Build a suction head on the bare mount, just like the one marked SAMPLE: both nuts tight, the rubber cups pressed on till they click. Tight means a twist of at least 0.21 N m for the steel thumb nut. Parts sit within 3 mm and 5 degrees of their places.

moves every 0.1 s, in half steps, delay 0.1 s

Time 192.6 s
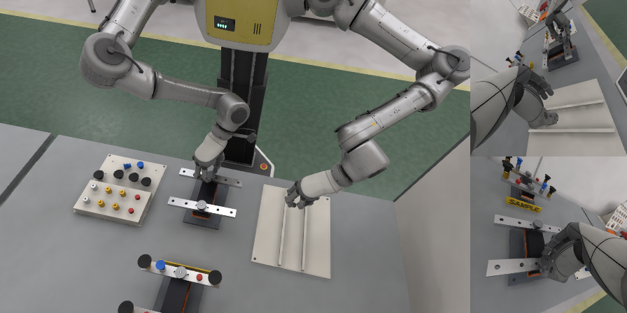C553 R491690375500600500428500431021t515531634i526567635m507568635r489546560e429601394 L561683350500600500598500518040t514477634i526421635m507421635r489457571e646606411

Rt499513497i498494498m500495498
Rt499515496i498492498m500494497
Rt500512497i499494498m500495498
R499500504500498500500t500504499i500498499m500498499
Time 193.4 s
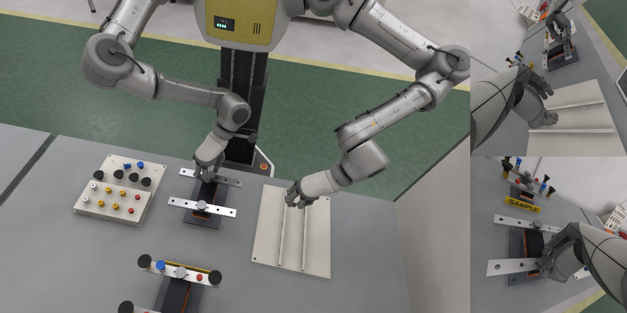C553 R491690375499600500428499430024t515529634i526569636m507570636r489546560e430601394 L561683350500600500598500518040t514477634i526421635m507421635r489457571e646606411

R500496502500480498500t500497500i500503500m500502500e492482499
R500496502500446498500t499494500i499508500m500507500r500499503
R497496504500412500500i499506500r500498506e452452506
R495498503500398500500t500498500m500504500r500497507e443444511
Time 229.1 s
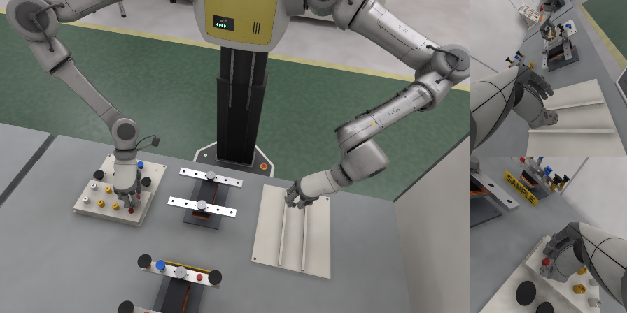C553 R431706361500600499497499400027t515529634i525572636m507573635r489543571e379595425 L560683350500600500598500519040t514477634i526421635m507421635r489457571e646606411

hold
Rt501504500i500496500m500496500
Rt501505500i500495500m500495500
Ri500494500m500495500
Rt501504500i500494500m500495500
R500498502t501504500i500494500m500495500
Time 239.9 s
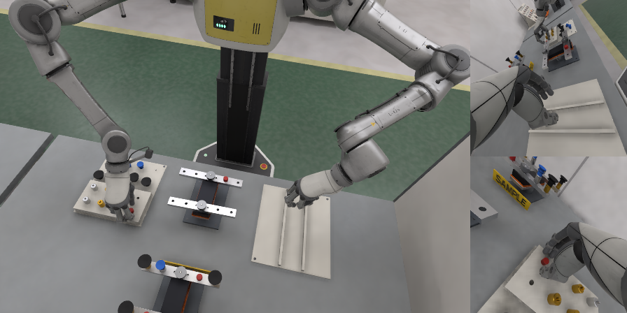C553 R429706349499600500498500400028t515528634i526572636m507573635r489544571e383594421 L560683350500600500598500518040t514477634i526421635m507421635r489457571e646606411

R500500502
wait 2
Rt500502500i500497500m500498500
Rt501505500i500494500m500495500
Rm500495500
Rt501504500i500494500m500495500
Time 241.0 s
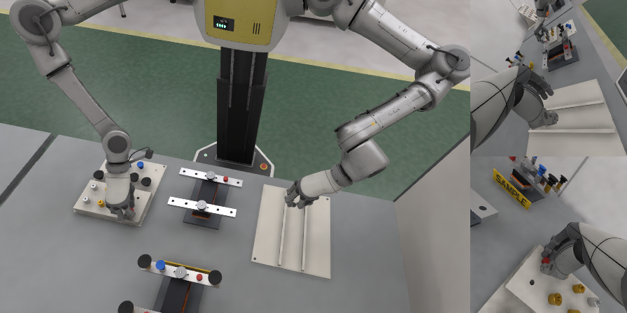C553 R429706349499600499498499400012t516536634i526563636m507564636r489544571e383595421 L560683350500600500598500519040t514477634i526421635m507421635r489457571e646606411

R508442501t500499500i499498499m500494500
R534432502t501507498i499496498m500497498
R564436503t502514495i499494497m500496497r500500497
R585446502502498500500t502521493i498492497m500495496e541460460
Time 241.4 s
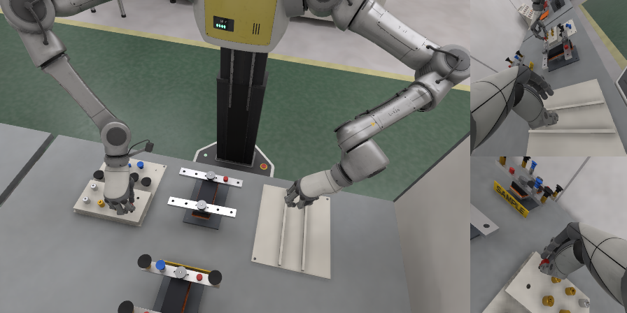C553 R432696349499600499498499400009t516535635i525559636m507560636r489544571e383586419 L560683350500600500598500519040t514477634i526421635m507421635r489457571e646606411

R593454503t502518494i498491497m499493497r500500497e548466455
R599456504500498500500t501517494m499492496r500500497e554472454
R603458505500496500500t501516494i498490496r500500497e561474453
R600460507t501516495r500500497e564472454
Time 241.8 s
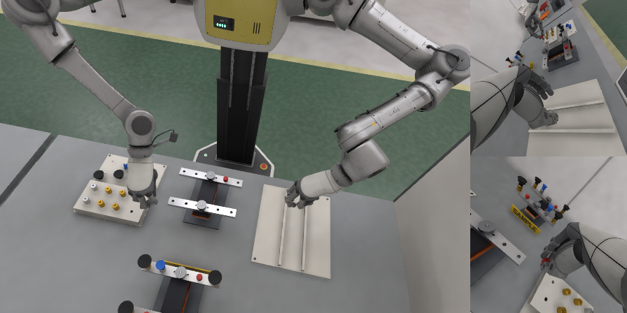C553 R452685349500600499499499400006t517538634i526559636m506561635r489544567e393578411 L561683350500600500598500518040t514477634i526421635m507421635r489457571e646606411

R592466507500498500500t501516495r500501497e562478460
R566496505t501516495r500501497
R538526502t501516495r500501497
R514532502t501516495
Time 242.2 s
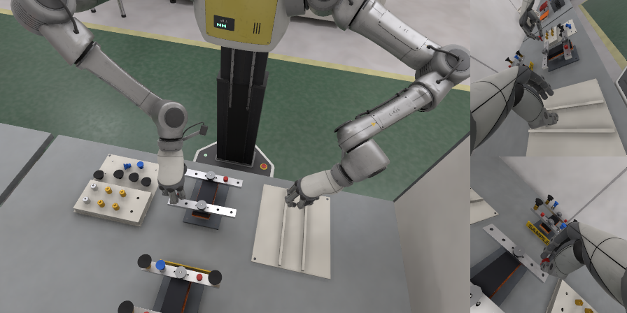C553 R472680350499600500501500400006t516538634i526559636m506561635r489545563e405575403 L561683350500600500598500518040t514477634i526421635m507421635r489457571e646606411

R502522502t501516495r500501498
R498510502t501517495
R498504502t501517494r500502499
R500500502t501517494
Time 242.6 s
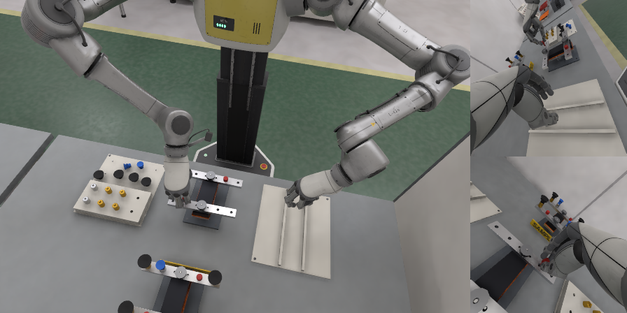C553 R473685350499600500501500400006t516538634i526559636m506561635r489546560e407580401 L560683350500600500598500518040t514477634i526421635m507421635r489457571e646606411

Rt501516494
Rt501516495
Rt501516495
Rt501516495
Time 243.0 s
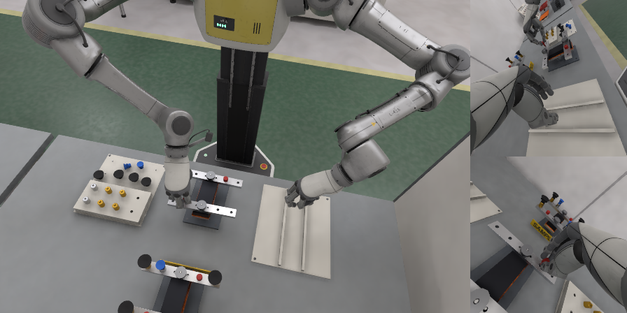C553 R474685350499600500501500400006t517538634i526559636m506561635r489547560e407581401 L561683350500600500598500519040t514477634i526421635m507421635r489457571e646606411

Rt501517494
R497498504t501517494
Rt500517494
R497498504t500516494
Rt500516494
Rt500516494
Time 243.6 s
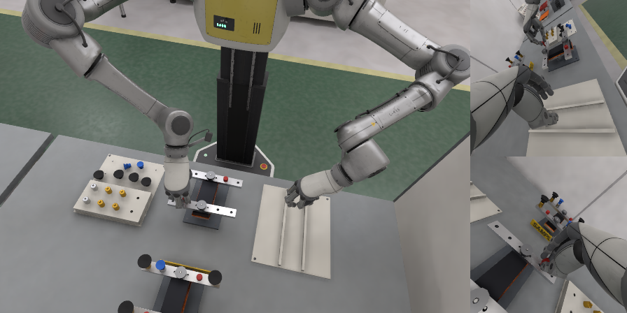C553 R473685350499600500501500400006t517538634i526559636m506561635r489547560e407581401 L561683350500600500598500518040t514477634i526421635m507421635r489457571e646606411

Rt500516495m500493497
R497500504498500498500t500516495
R497502504497500493500t500516495
R498504502497500493500t500517494
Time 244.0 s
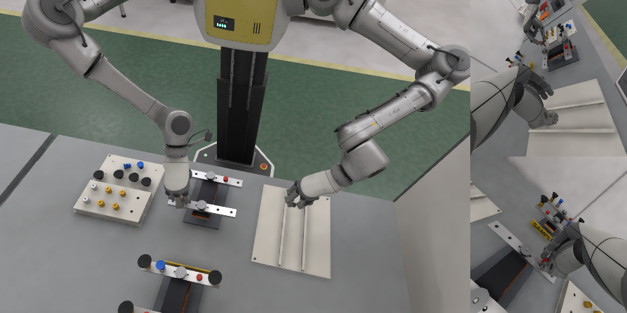C553 R473686350500600499501499400006t516538634i526559636m507561635r489547560e406581402 L561683350500600500598500518040t514477634i526421635m507421635r489457571e646606411

R498506502t500517494
R500508502t500516494
R500508502t500516494
Rt500516494
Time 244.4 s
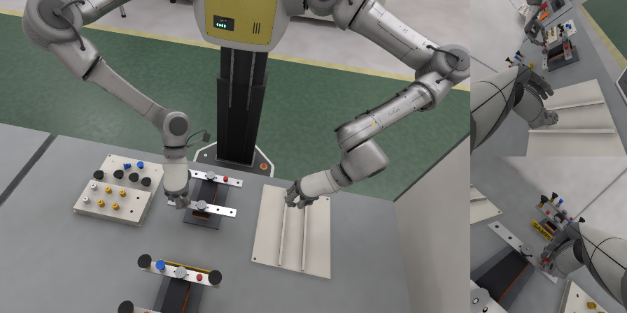C553 R473687350503600498501498400006t517538634i526559636m507561635r489547560e405584403 L560683350500600500598500518040t514477634i526421635m507421635r489457571e646606411

R498502502t500516495
Rt500516495e505500497
Rt500516495i498491497
Rt500517494
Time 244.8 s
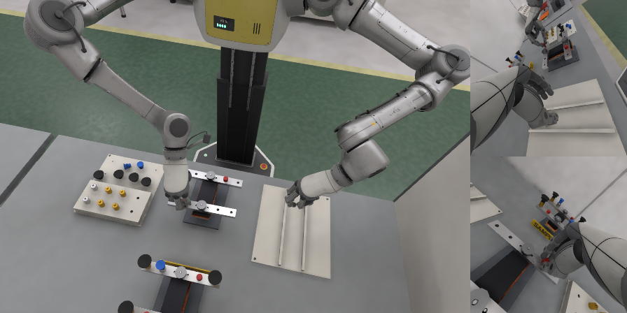C553 R473688350503600498501498400006t516538634i526559636m507561635r489547560e405584402 L561683350500600500598500519040t514477634i526421635m507421635r489457571e646607411

Rt500516494
Rt500516494
Rt500516494
R499504504498500500500t500516494
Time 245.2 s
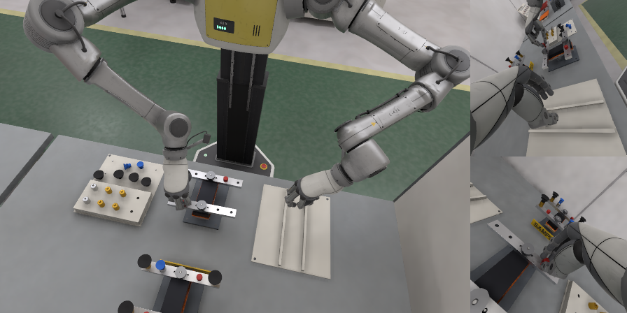C553 R473688350503600498501498400006t517538634i527559636m507561635r489547560e405584402 L561683350500600500598500519040t514477634i526421635m507421635r489457571e646607411

R499510504496500499500t500516494
R499512506494500499500t500516494
R499512506t500516494
R497508506498500500500t500516495
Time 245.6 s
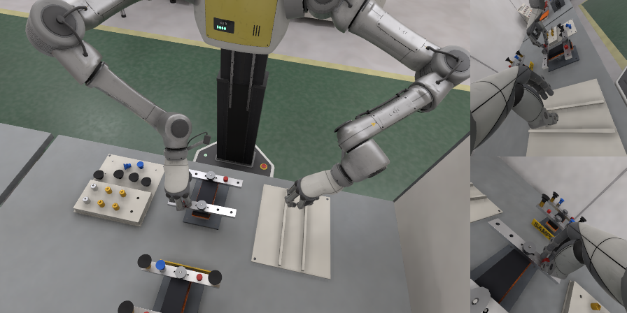C553 R474690350503600495501495400005t517538634i527559636m507561635r489547560e404587403 L561683350500600500598500519040t514477634i526421635m507421635r489457571e646607411

Rt500516495
Rt500516495
Rt500516494
Rt500512496i498493497m500494497
Rt500504499i499498499m500498499
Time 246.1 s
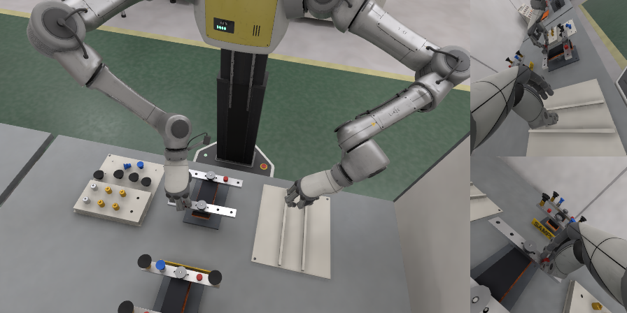C553 R473691350503600495501495400006t517538634i527559636m507561635r489547560e404589403 L561683350500600500598500519040t514477634i526421635m507421635r489457571e646607411

Rt500499500i500501500m500501500
hold
R500500502t500499500i500501500m500501500
Rt500499500
Rt500497500i500503500m500503500
Rt499493500i500510500m500507500r500498503
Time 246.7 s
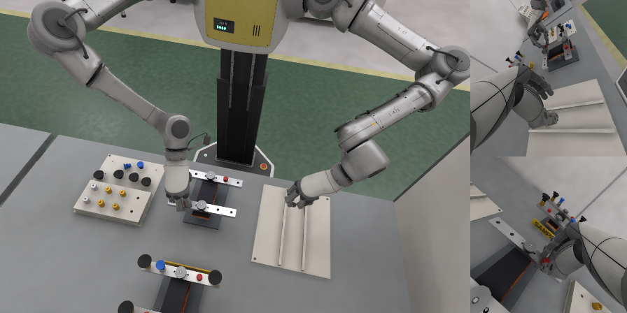C553 R474691350503600495501495400010t516536634i527561636m507563635r489547560e404589403 L561683350500600500598500519040t514477634i526421635m507421635r489457571e646607411

Rt498491500i499513499m500512499r500497507
Rr500497507
Rt500497500m500504500r500499506
Ri500501500r500500504
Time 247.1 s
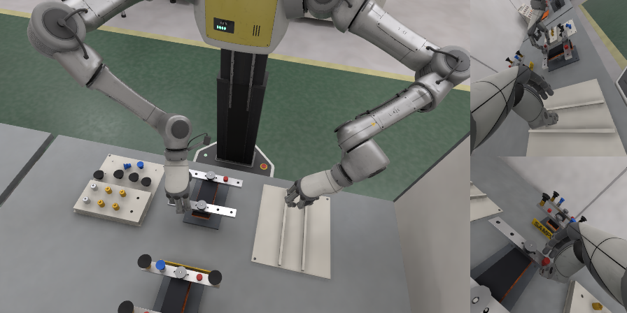C553 R474691350503600495501495400030t515528634i526573635m507574635r489544566e404589403 L561683350500600500598500519040t514477634i526421635m507421635r489457571e646607411

R497492504t500501500r500500503
R487470506500498500500m500499500
R472450510500494502500r500500501e476452512
R443464515500490502500e455458529
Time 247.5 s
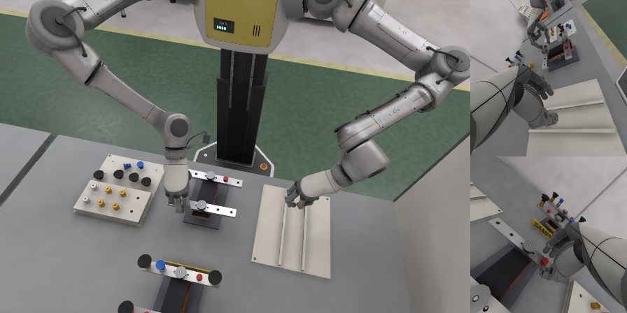C553 R473689351503600495501495400030t515528634i526574635m507574635r489544570e403587404 L561683350500600500598500518040t514477634i526421635m507421635r489457571e646607411

R415490520500486502500e436478546
R400506526502484500500e425488558
R398506528502482500500e431494563
R398508528502482500500e434496566
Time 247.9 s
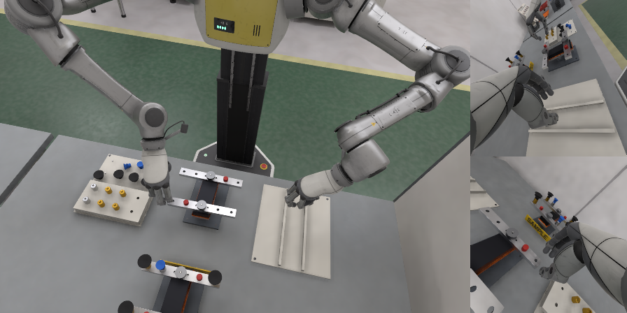C553 R457685354502600495511495401030t515528634i526574635m507574635r489544571e390580413 L561683350500600500598500519040t514477634i526421635m507421635r489457571e646607411

R400508528502482502500e440494565
R402508526502482502500e449496562
R402508526502484500500
R400506526504484501500
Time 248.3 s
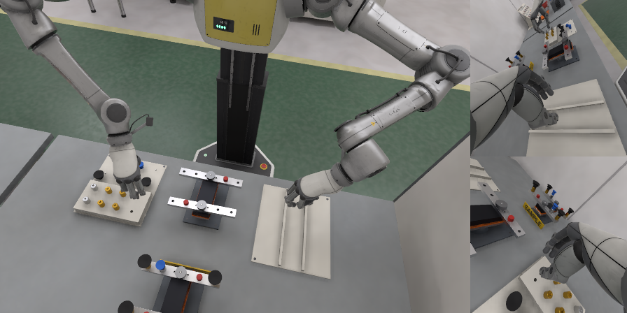C553 R435687360501600496525496403030t515528634i526574635m507574635r489544571e376579428 L560683350500600500598500518040t514477634i526421635m507421635r489457571e646607411

R399506524502482500500
R399508522502482500500
R401508524502484500500
R405510523502484500500
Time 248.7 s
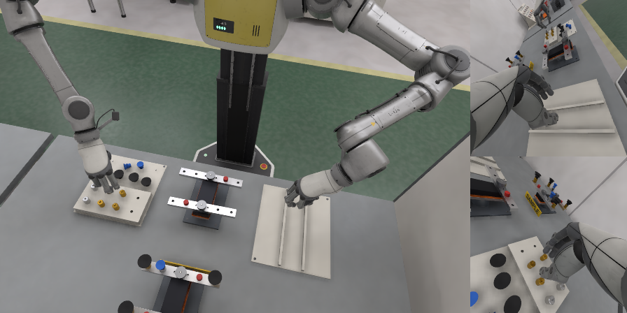C553 R413689365500600498538498408030t515528634i526574635m507574635r489544571e367580443 L560683350500600500598500519040t514477634i526421635m507421635r489457571e646607411

R413516522502486502500
R443530515502490500500
R477540506500496500500
R493528503
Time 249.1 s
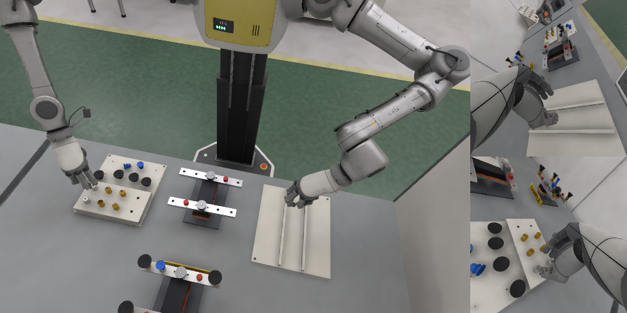C553 R395693369500600499548499412030t515528634i526574635m507574635r489544571e362586453 L560682350500600500598500519040t514477634i526421635m507421635r489457571e646607411

hold
hold
hold
hold
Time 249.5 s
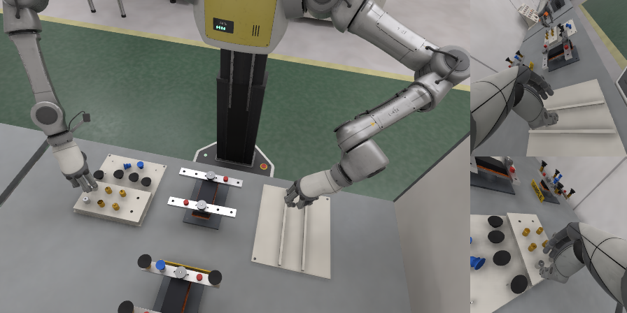C553 R394697369500600499548499412030t515528634i526574635m507574635r489544571e362590454 L560683350500600500598500518040t514477634i526421635m507421635r489457571e646607411

hold
R504498499
hold
hold
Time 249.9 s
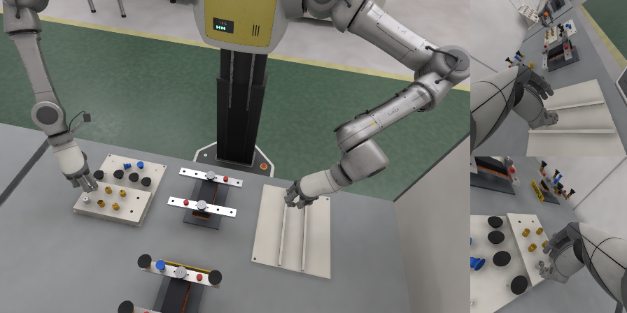C553 R394697369500600499548499412030t515528634i526574635m507574635r489544571e362589453 L560683350500600500598500519040t514477634i526421635m507421635r489457571e646607411

hold
R500518502
R500536500
R500536500
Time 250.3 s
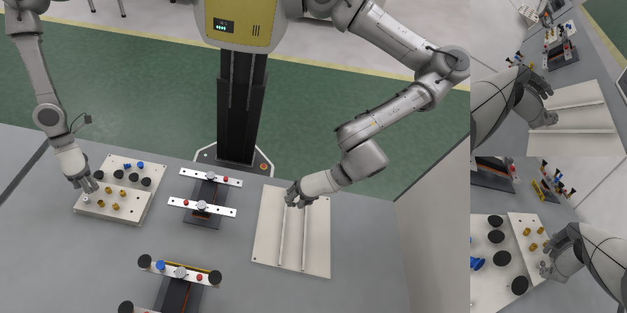C553 R395699369500600499548499412030t515528634i526574635m507574635r489544571e363591453 L560683350500600500598500519040t514477634i526421635m507421635r489457571e646607411

R500524500
R500514502
R502508502
R502504502
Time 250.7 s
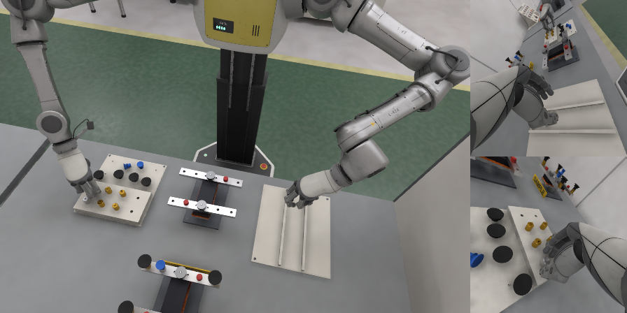C553 R394705368500600499548499412030t515528634i526574635m507574635r489544571e363597453 L560683350500600500598500519040t514477634i526421635m507421635r489457571e646607411

R502502502
hold
hold
hold
R500498502t500501500i499499500m500499500
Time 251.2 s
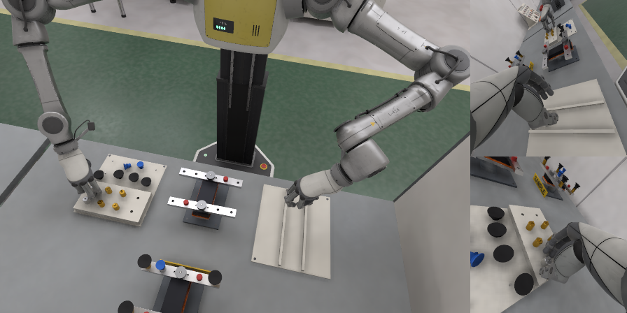C553 R395705369500600499548499412030t515528634i526574635m507574635r489544571e363598453 L560683350500600500598500519040t514477634i526421635m507421635r489457571e646607411

R498496502t501504500i499496500m500496500
Rm500496500
Rt501504500i500496500m500496500
Rt501503500i500496500m500496500
Rt500503500i500496500m500496500
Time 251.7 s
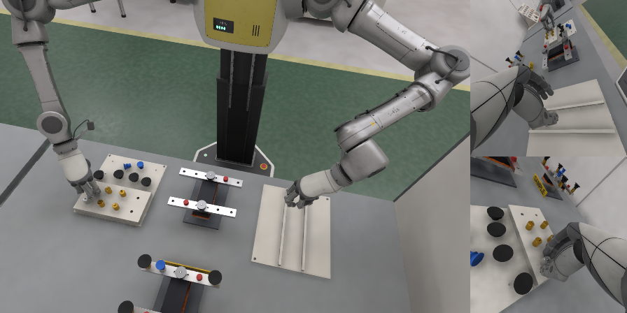C553 R394705369500600499548499412021t516532634i525569635m507569635r489544571e363598453 L560683350500600500598500519040t514477634i526421635m507421635r489457571e646607411

Rt500503500i500496500m500495500
Rt501503500i500496500m500495500
Rt501504500i500496500m500495500
Rt500499500i500495500m499500500
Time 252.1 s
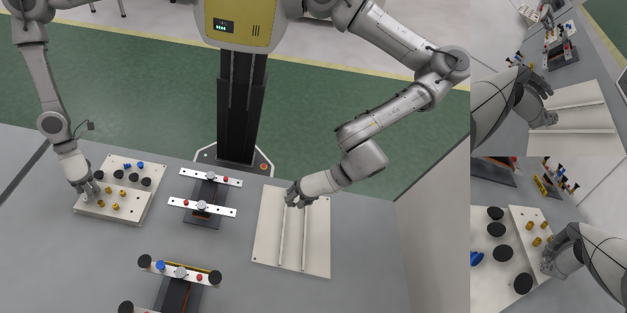C553 R394705369500600499548499412014t516535634i525565635m507564635r489544571e363598453 L560683350500600500598500519040t514477634i526421635m507421635r489457571e646607411

Rt500504499i500499499m500499499
R500492502t501511497i499497499m500496498r500500498
R500468502t501514496i499497498m500495498r500500497
R504442503t501511497i499495498r500500497
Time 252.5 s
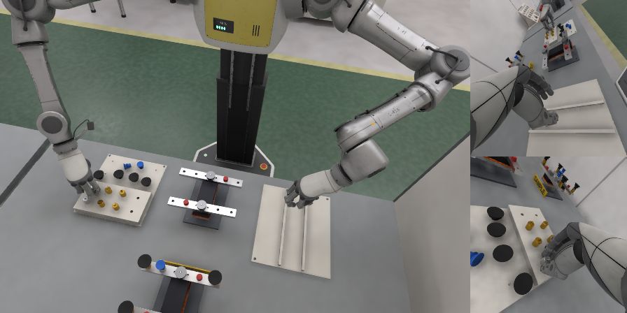C553 R394705368500600499548499412011t516536634i526564635m507563635r489544570e363597453 L560683350500600500598500519040t514477634i526421635m507421635r489457571e646607411

R520432499500502500500t501511496i499493497m499493497r500500497
R543436495500506500500t501513496i499492498m500492497r500500497
R569452487502510500500t501515496i499492498r500500497
R590470483502512500500t501515495i498491497r500501497
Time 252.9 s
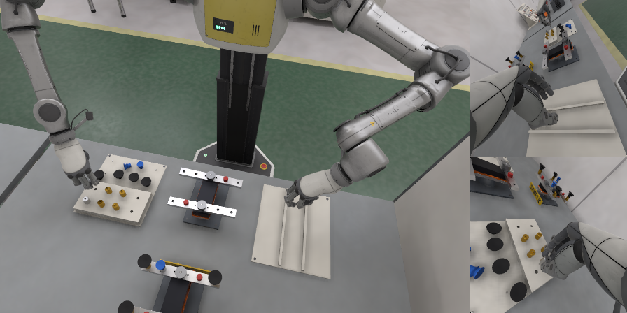C553 R399692368500600498546499411009t516537634i526564635m506562635r489544566e363585451 L560683350500600500598500519040t514477634i526421635m507421635r489457571e646607411

R599480480500512500500t501515495m499492497r500501497
R599482480500512500500t501515495r500501497e543472424
R596482482500512500500t501515495r500501497e547472423
R597482480500514500500t501515494e556478420
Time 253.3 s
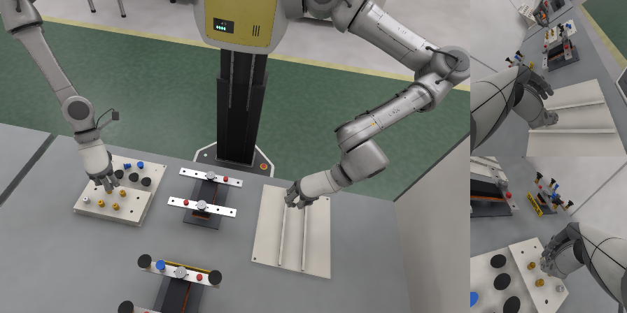C553 R419687363500600499537499407009t516537634i526563635m506561635r489545562e370577438 L560683350500600500598500519040t514477634i526421635m507421635r489457571e646607411

R601484480500514500500t501515494r500501499
R601482480500512500500t501515495
R601480478500512500500t501515495e557502437
R599484480500514500500t501515495e561502437
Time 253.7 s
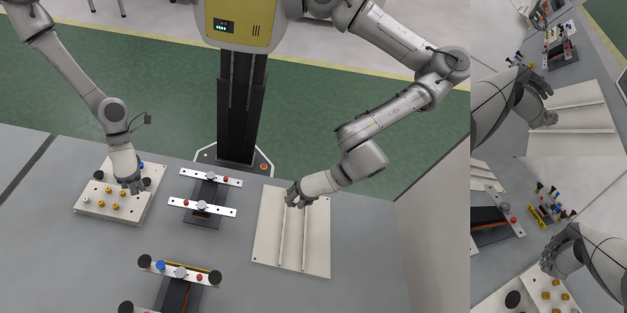C553 R441683358500600499527499404009t516537633i525563635m506561635r489546560e382572422 L560683350500600500598500518040t514477634i526421635m507421635r489457571e646607411

R598484482500514502500t501516495
R602482483498512502500t501516495
R600484482498512500500t501515495e581498443
R599484478500514500500t501515495e590494444
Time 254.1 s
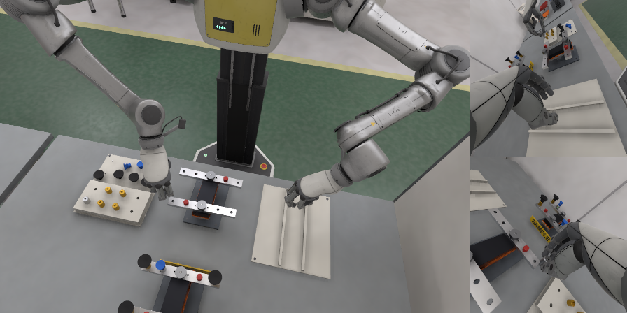C553 R466680353500600500516500401009t516537634i525563635m506561635r489546560e401572405 L561683350500600500598500518040t514477634i526421635m507421635r489457571e646607411

R599482476500514500500t501515495e598494447
R601482478498512500500t501515495e599496454
R599490480498512500500t501515495e598506460
R588504484500512500500t500515495e587518468
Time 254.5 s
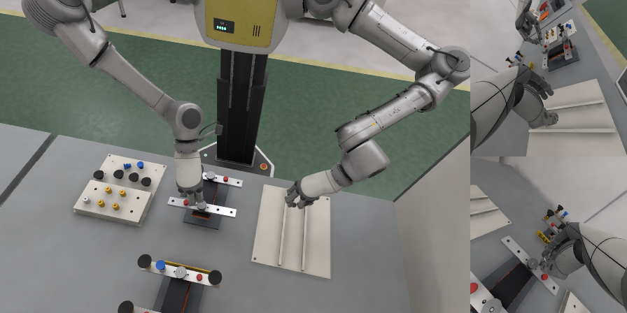C553 R485677348500600500507500400009t516537634i525563635m506561635r489546560e417570397 L561683350500600500598500519040t514477634i526421635m507421635r489457571e646607411

R556520493t500515495e558532479
R523534498498502500500t500515495e530534489
R502530500t500515495e515532494
R497518504t500515495
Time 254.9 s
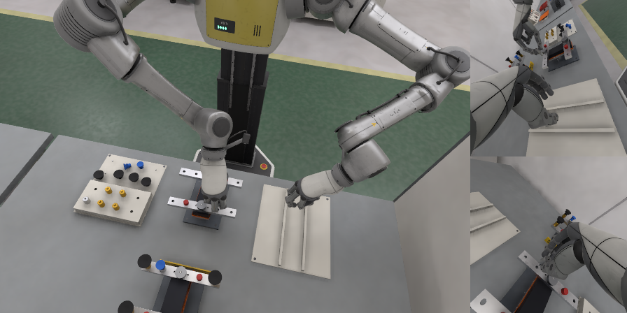C553 R499681345499600500501500400009t516537634i525563635m506561635r489546560e430575392 L561683350500600500598500518040t514477634i526421635m507421635r489457571e646607411

R497508504t500515495
Rt500515495
R498500502t500515495
Rt500515495
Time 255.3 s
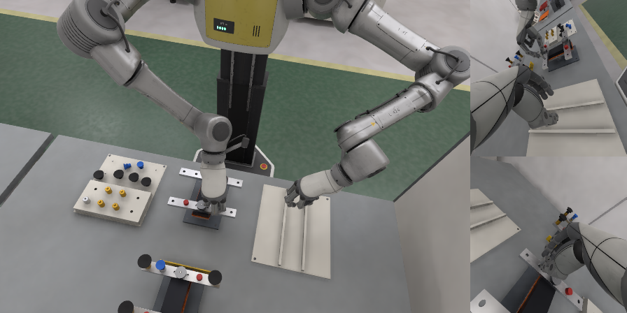C553 R499684345500600500501500400009t516537634i525563635m506561635r489546560e431578392 L560683350500600500598500518040t514477634i526421635m507421635r489457571e646607411

Rt500515495
R497498504t500515495
Rt500515495
Rt500515495
